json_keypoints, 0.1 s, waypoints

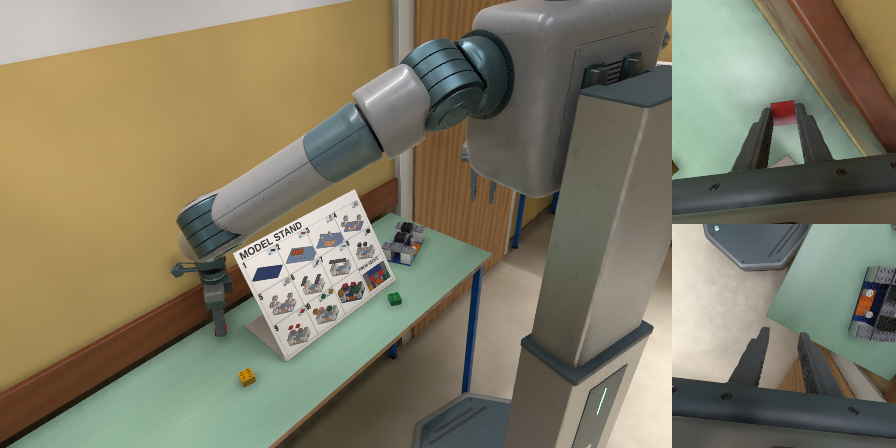R 362 -199 209, 0 0 -100, 83 56 0, 39. L 509 598 15, 3 10 -99, 97 -26 0, 31. Base. Camera -449 701 853, 76 -39 -52, -49 -87 -8
{"right": {"points": [361.7, -199.4, 328.7, 337.2, -216.1, 208.7, 386.4, -182.8, 208.7]}, "left": {"points": [505.9, 586.0, 134.0, 533.7, 591.6, 14.6, 484.5, 604.7, 14.6]}, "base": [0.0, 0.0, 0.000]}

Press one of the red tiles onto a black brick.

{"right": {"points": [362.2, -200.2, 328.6, 337.3, -216.2, 208.6, 386.3, -183.6, 208.6]}, "left": {"points": [505.9, 586.2, 135.4, 518.9, 595.9, 16.1, 499.4, 601.0, 16.1]}, "base": [0.0, -0.4, 0.000]}
